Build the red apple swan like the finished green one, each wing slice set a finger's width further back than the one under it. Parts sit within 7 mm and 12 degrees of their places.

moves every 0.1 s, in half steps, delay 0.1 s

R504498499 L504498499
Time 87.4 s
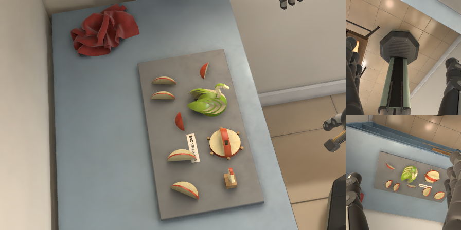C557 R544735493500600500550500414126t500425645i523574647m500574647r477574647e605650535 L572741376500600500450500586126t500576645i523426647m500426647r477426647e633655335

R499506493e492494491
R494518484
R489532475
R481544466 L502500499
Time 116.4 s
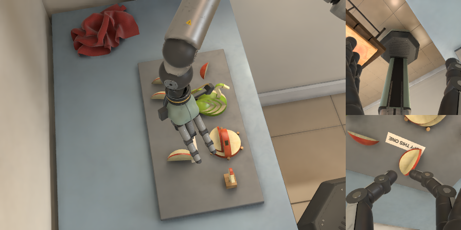C557 R483796425500600496555497417017t500482645i523600631m500516647r477600631e520677476 L578741318500600500417500556126t500576645i523426647m500426647r477426647e651656307

R476504476499536498500
R478510477499534498500
R480516480499534498500
R486522483499536498500
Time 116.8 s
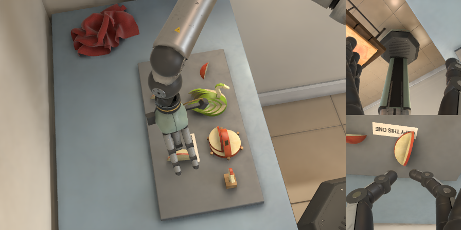C557 R477798420500600495532495405017t500482645i523600631m500516647r477600631e517686475 L578741318500600500417500556126t500576645i523426647m500426647r477426647e651656307

R491526489500534500500
R495526494500530500500
R500524497499524498500
R504522502500516500500e502558509
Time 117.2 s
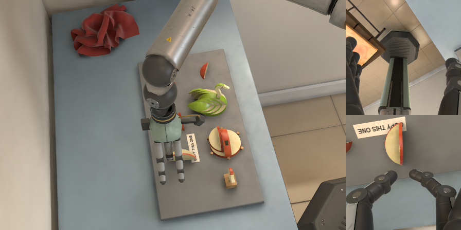C557 R475804417501600494508494400017t500482645i523600631m500516647r477600631e515700475 L578741318500600500417500556126t500576645i523426647m500426647r477426647e652656307

R504516505498508501500e502546509
R505508503498502501500e502530506
R505502506e501516502
Re500510500
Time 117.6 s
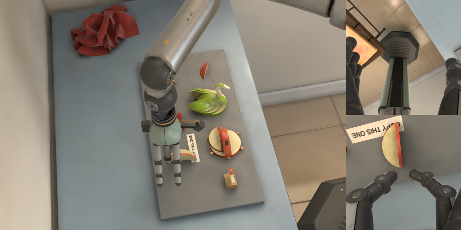C557 R475808417500600494502494400017t500482645i523600631m500516647r477600631e515708477 L578741318500600500417500556126t500576645i523426647m500426647r477426647e651655307

Re499504498
R505496503e500504500
Re500506500
Re500504500
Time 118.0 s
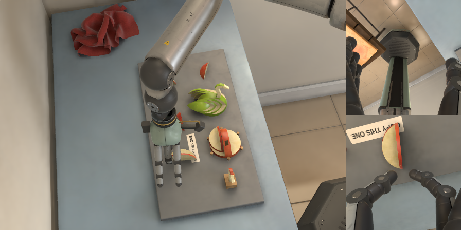C557 R475808417500600494502494400017t500482645i523600631m500516647r477600631e515709477 L578741318500600500417500556126t500576645i523426647m500426647r477426647e651655307

Re500506500
Re500506500
Re500506500
Re500506500
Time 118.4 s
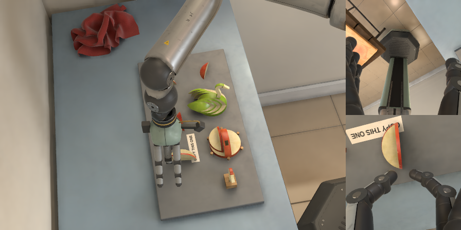C557 R475808417500600494502494400017t500482645i523600631m500516647r477600631e515709477 L578741318500600500417500556126t500576645i523426647m500426647r477426647e651655307

Re500506500
Re500506500
Re500506500
Re500506500
Re500506500
hold
R504502505
R504508505
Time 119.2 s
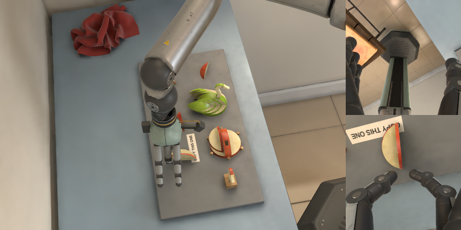C557 R475808417500600494502494400017t500482645i523600631m500516647r477600631e515709477 L578741318500600500417500556126t500576645i523426647m500426647r477426647e651655307

R505516503
R505520503
R505520506
R504516505503500500500
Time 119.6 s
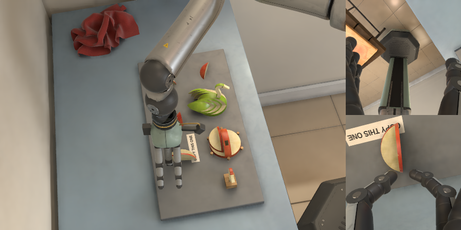C557 R475811417500600493502493400017t500482645i523600631m500516647r477600631e516714477 L578741318500600500417500556126t500576645i523426647m500426647r477426647e651655307

R504512502
R504506502
R504502505
R503498503
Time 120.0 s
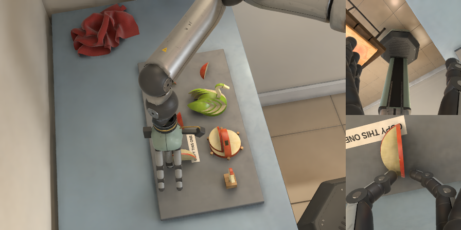C557 R475815417501600495502495400017t500482645i523600631m500516647r477600631e516719477 L578741318500600500417500556126t500576645i523426647m500426647r477426647e651655307

hold
hold
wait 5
R505496503t500504500i500502498m500496500r500502498
Rt500505500m500495500
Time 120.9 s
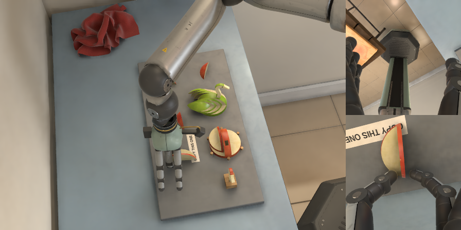C557 R475815418500600495502495400017t500482645i523600631m500516647r477600631e516719477 L578741318500600500417500556126t500576645i523426647m500426647r477426647e651655307

Rt500505500m500495500
Rt500505500m500495500
Rt500505500m500495500
Rt500505500m500495500
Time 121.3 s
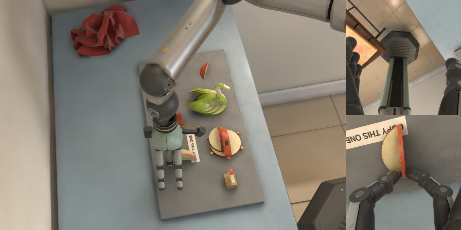C557 R475815418500600495502495400007t500487645i523600632m500511647r477600632e516718477 L578741318500600500417500556126t500576645i523426647m500426647r477426647e651655307

Rt500505500m500494500
Rt500502499m500496498
Rt500502498i500501499m500495497r500501499
Ri500499500r500499500
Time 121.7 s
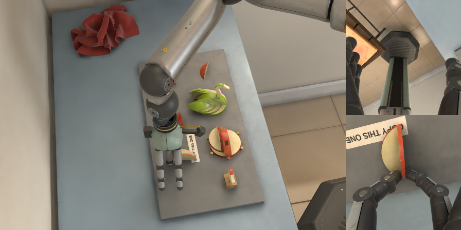C557 R475814418500600495502495400001t500490646i523600632m500509648r477600632e516718477 L578741318500600500417500556126t500576645i523426647m500426647r477426647e651655307

Ri500499501m500496498r500499501
Rt500502499
hold
hold
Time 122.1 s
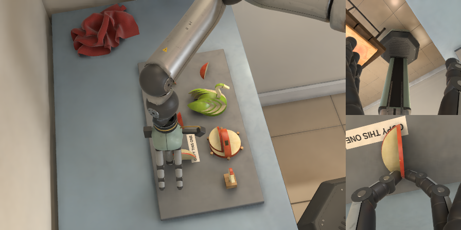C557 R475815418500600495502495400001t500489644i523597634m500508646r477597634e516718477 L578741318500600500417500556126t500576645i523426647m500426647r477426647e651655307

R505492503i500499500m500497499r500499500
R505486503
R503480503
R504476502i500497502r500497502
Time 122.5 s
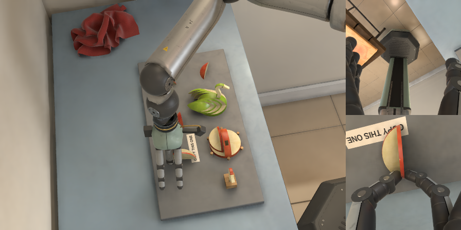C557 R475814418500600495502495400001t500489644i523597634m500508646r477597634e516717477 L578741318500600500417500556126t500576645i523426647m500426647r477426647e651655307

R504476502e496472498
R504480502
R503484503
R504488505
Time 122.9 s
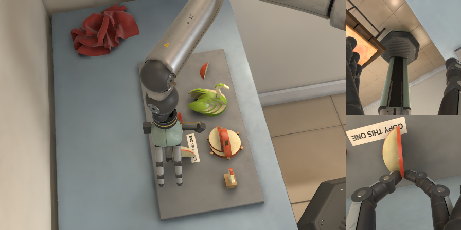C557 R475809418500600495502495400001t500489644i523594636m500508646r477594636e515711477 L578741318500600500417500556126t500576645i523426647m500426647r477426647e651655307

hold
hold
hold
R504490502t500504499i500498502m500495498r500498502
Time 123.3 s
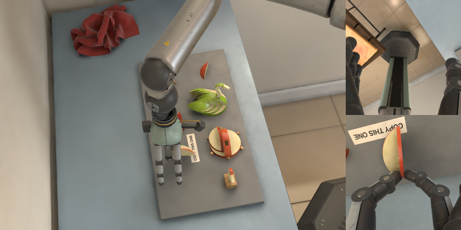C557 R475808418500600495502495400001t500489644i523593636m500508646r477593636e515709477 L578741318500600500417500556126t500576645i523426647m500426647r477426647e651655307

R504482502498504501500i500495503m500494498r500495503
R505470503498512501500i500494504m500494497r500494504e498442494
R511464506498520501500
R516460510497526503500t500504498i500496502m500494497r500496502
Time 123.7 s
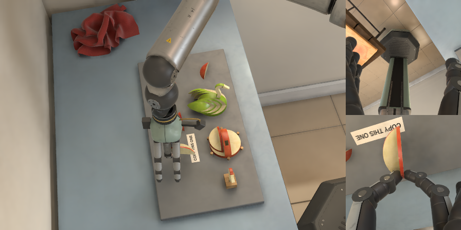C557 R475804418499600494496494400000t500490645i523589639m500507646r477589639e515701476 L578741318500600500417500556126t500576645i523426647m500426647r477426647e651655307

R523462514496532501500i500497502r500497502
R532470522496536501500m500494498
R542480527496538501500
R547490530496538501500
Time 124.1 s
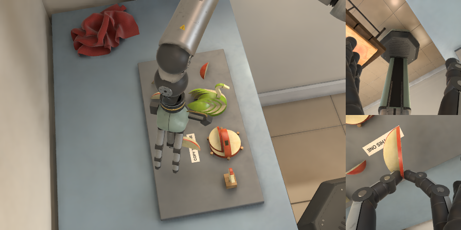C557 R479798420497600493475492403000t500491644i523586641m500507646r477586641e518684477 L578741318500600500417500556126t500576645i523426647m500426647r477426647e651655307

R549496529497536500500
R552498529497536500500
R550496530496536501500
R547496530496536501500
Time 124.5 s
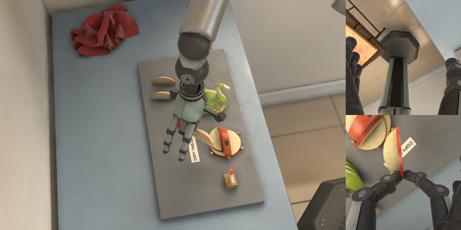C557 R491797428494599491447489416000t500491644i523585642m500507646r477585642e524675481 L578741318500600500417500556126t500576645i523426647m500426647r477426647e651655307

R549498529494536500500
R551500528494536500500
R549498529496536501500
R549498529496536498500
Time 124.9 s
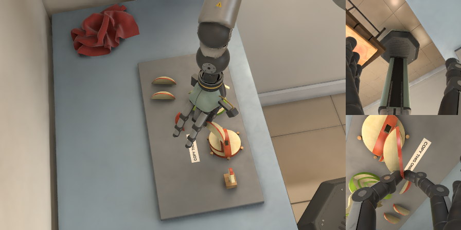C557 R501797434490599490426486434000t500491644i523585642m500507646r477585642e530668484 L578741318500600500417500556126t500576645i523426647m500426647r477426647e651655307

R549498529494536500500
R545500527494536500500
R539502524494536500500
R530510519496536498500
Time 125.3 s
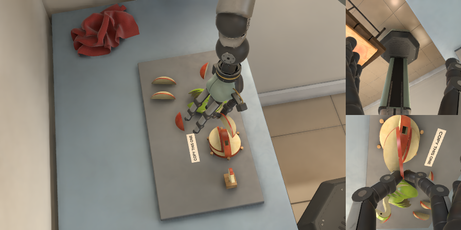C557 R510797440488599489411484458000t500491644i523585642m500507646r477585642e535664487 L578741318500600500417500556126t500576645i523426647m500426647r477426647e651655307

R522522513496534498500
R514532507496528498500
R508536503497522500500
R504530502498512501500
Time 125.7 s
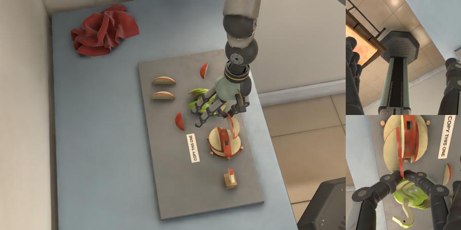C557 R514803442486598489403484480000t500491644i523585642m500507646r477585642e535666488 L578741318500600500417500556126t500576645i523426647m500426647r477426647e651655307

R504520502
R504508502
hold
R503498500
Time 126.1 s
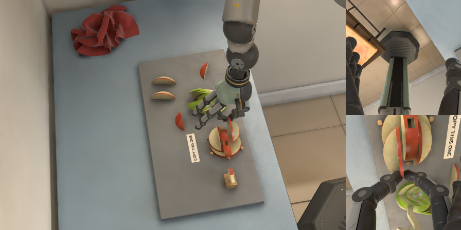C557 R514807442486598489403484484000t500491644i523585642m500507646r477585642e532670488 L578741318500600500417500556126t500576645i523426647m500426647r477426647e651655307

hold
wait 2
R500498500
hold
hold
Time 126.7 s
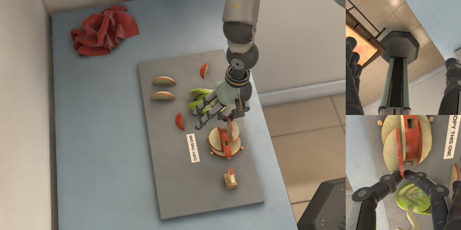C557 R514807442486598489403484483000t500491644i523585642m500507646r477585642e532670488 L578741318500600500417500556126t500576645i523426647m500426647r477426647e651655307

hold
R503502500
R502506499497500500500
R502510499494502500500
R502512499
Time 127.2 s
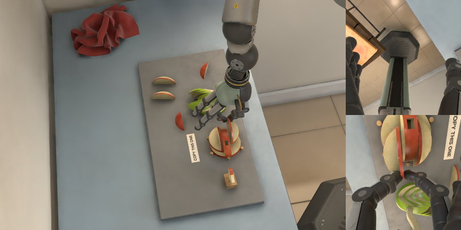C557 R514808442486598488403484484000t500491644i523585642m500507646r477585642e532671488 L578741318500600500417500556126t500576645i523426647m500426647r477426647e651655307

R503514500496500501500
R503512500496500501500
R501506502
R503504500497500500500
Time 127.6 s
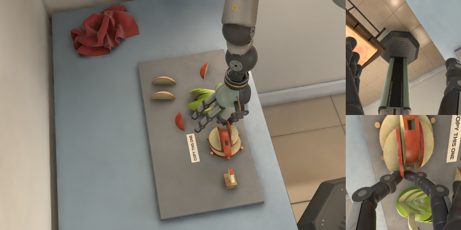C557 R514811441486598485403483485000t500491644i523585642m500507646r477585642e531673489 L578741318500600500417500556126t500576645i523426647m500426647r477426647e651655307

hold
hold
hold
Rt500502499i500499500m500495498r500499500
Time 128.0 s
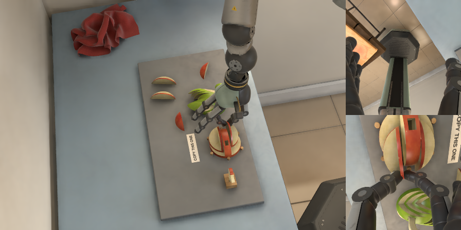C557 R514812441486598484403483485000t500491644i523585642m500507646r477585642e530674489 L578741318500600500417500556126t500576645i523426647m500426647r477426647e651655307

Rt500501500m500498500
Rt500499500i500501500m500501500r500501500
Ri500501500r500501500
Rt500499500m500501500
Rt500499500m500501500
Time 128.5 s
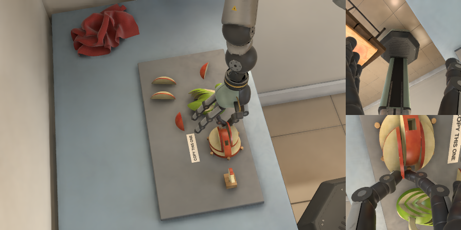C557 R514812441486598484403483485000t500490644i523586642m500508647r477586642e530674489 L578741318500600500417500556126t500576645i523426647m500426647r477426647e651655307

Rt500496500m500503500
Rm500503500
Ri500501499m500503500r500501499
Ri500509494m500503500r500509494
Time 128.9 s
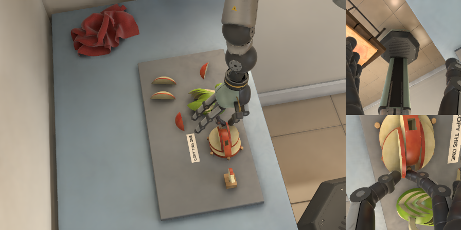C557 R514812441486598484403483485006t500487644i523585642m500510647r477585642e530674489 L578741318500600500417500556126t500576645i523426647m500426647r477426647e651655307

Ri500511492r500511492
Rt500499500i500513491m500502500r500513491
Ri500510492r500510492
hold
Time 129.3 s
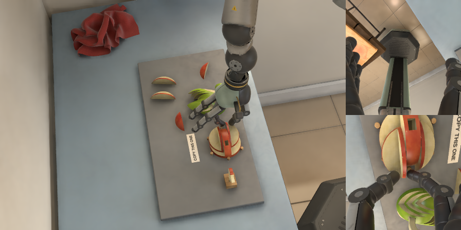C557 R514812441486598484403483485010t500485644i523595635m500513647r477595635e530674489 L578741318500600500417500556126t500576645i523426647m500426647r477426647e651655307

Ri500503497r500503497
Ri500502498r500502498
R501498502i500502498r500502498
R501498504
R499496508
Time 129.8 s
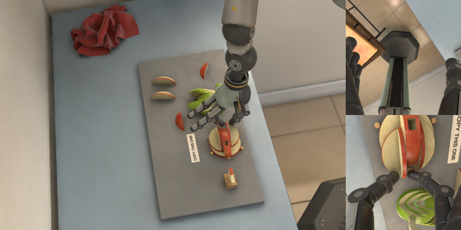C557 R513812441486598484403483485011t500485644i523598633m500514647r477598633e530674489 L578741318500600500417500556126t500576645i523426647m500426647r477426647e651655307

R500496516505500496500i500503498r500503498
R501498520509500492500i500503498r500503498
R504502520512500492500i500504497r500504497
R509506519513500491500i500504496r500504496
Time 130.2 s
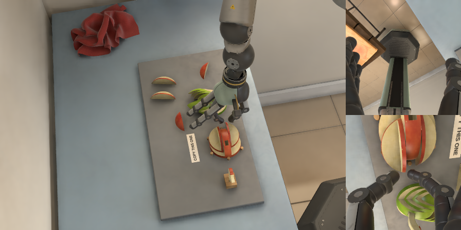C557 R513812444489599487402487485011t500485644i523599633m500514647r477599633e531673488 L578741318500600500417500556126t500576645i523426647m500426647r477426647e651655307

R512508516514500488500
R513510512514500488500
R515510505511500491500
R514510501508500493500
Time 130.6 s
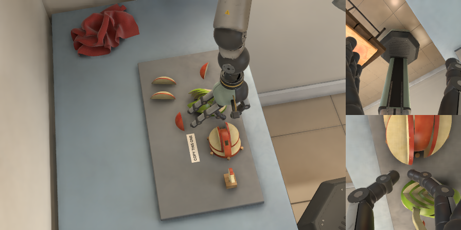C557 R515814448497600497401496484011t500485644i523602630m500514647r477602630e528675487 L578741318500600500417500556126t500576645i523426647m500426647r477426647e651655307

R510504499
hold
hold
hold
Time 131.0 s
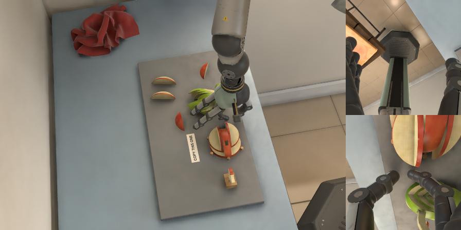C557 R517815448500600500401500484011t500485644i523602629m500514647r477602629e526678486 L578741318500600500417500556126t500576645i523426647m500426647r477426647e651655307

R503498497
R505500493502500499500
R503498492
R502498493
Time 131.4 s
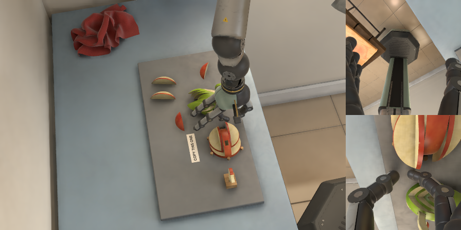C557 R517815447500600501401500484011t500485644i523602629m500514647r477602629e526679486 L578741318500600500417500556126t500576645i523426647m500426647r477426647e651655307

R502498493
R502498493
R503498495
R503498495
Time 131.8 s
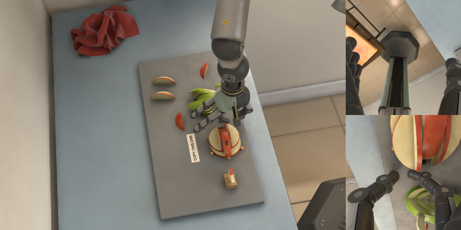C557 R517815445500600501401500484011t500485644i523602629m500514647r477602629e525680486 L578741318500600500417500556126t500576645i523426647m500426647r477426647e651655307

R503498495
R503498495
R502498496
R503498497
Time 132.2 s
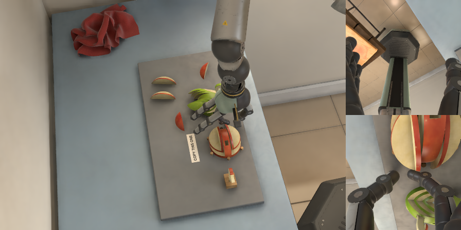C557 R517815444500600501401500484011t500485644i523602629m500514647r477602629e525680486 L578741318500600500417500556126t500576645i523426647m500426647r477426647e651655307

hold
R503498500
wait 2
R508496506498500510500
R516494510496502517500
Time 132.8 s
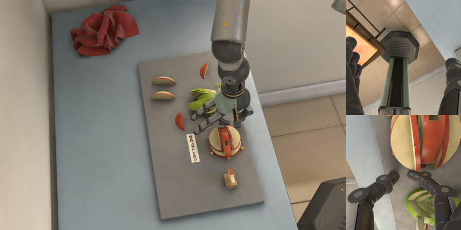C557 R517815444500600501401500484011t500485644i523602629m500514647r477602629e525681486 L578741318500600500417500556126t500576645i523426647m500426647r477426647e651655307

R528494505496502520500
R537496497497500518500
R541496486498500515500
R537496476498500510500
